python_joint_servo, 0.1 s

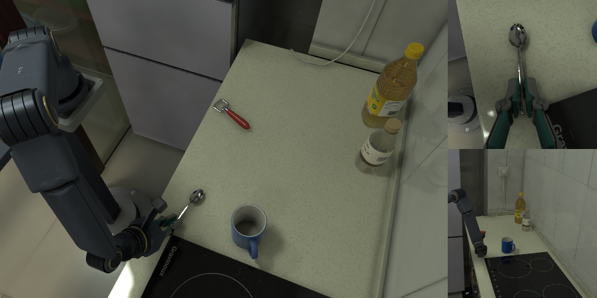R joints 46 63 2 96 47 57 23, 465 -145 823, 21 69 -70, 96 -29 0, 7. Camera 691 -399 1656, -19 50 -84, 93 37 1
arm.servo_j([0.799, 1.103, 0.030, 1.682, 0.827, 0.990, 0.395])
arm.gripper.move(0.007)

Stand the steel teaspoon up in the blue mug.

arm.servo_j([0.794, 1.041, 0.024, 1.710, 0.817, 1.016, 0.422])
arm.gripper.move(0.000)
